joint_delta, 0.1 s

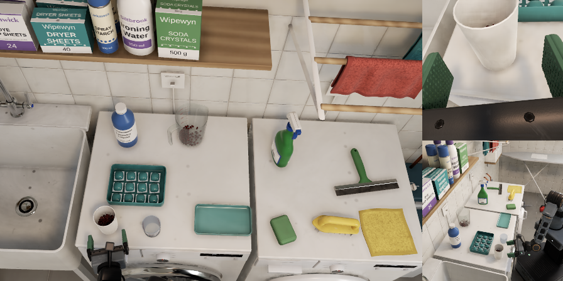R joints -21 38 117 62 -61 157, 583 48 86, 81 -52 -26, -54 -84 0, 94. Torso joints 487. Camera 111 153 1424, 33 -39 -86, -69 -72 6

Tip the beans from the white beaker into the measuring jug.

R512511483487506498500
